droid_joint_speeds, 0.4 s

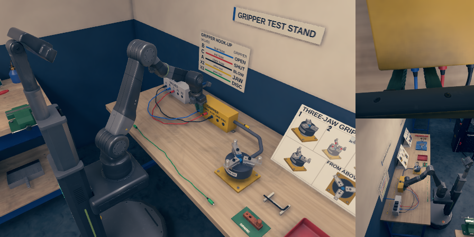R joints -11 39 80 -2 49 12, 632 40 913, 20 1 -98, 1 -100 -1, 27. Torso joints 405. Base. Camera -210 -913 1764, 47 66 -59, 81 -59 -2

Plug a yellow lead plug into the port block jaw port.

[0.00, -0.07, 0.01, 0.00, 0.06, 0.00, 0.76, 0.000, -0.001, 0.000, 0.000]
